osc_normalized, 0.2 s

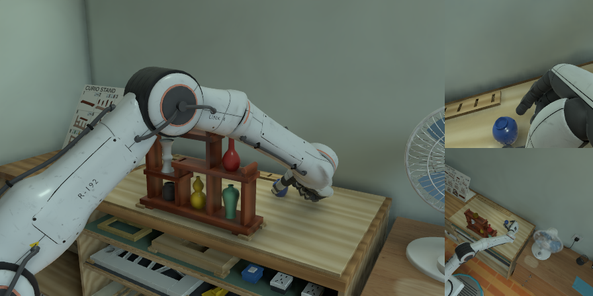R 867 -94 48, 30 72 -63, 92 -38 0, 37, tips 21 26 176, 22 107 178, 9 62 105, -14 57 94, -30 55 84. Base. Camera -153 -505 475, 82 51 -28, 53 -85 0

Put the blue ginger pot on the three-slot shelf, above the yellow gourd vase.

[0.023, 0.053, -0.019, 0.000, 0.000, 0.000, 0.46, 0.000, 0.000, 0.000, 0.000, 0.000, 0.000, 0.000, 0.000, 0.000, 0.000, 0.000, 0.000, 0.000, 0.000, 0.000, 0.000, 0.000, 0.000]
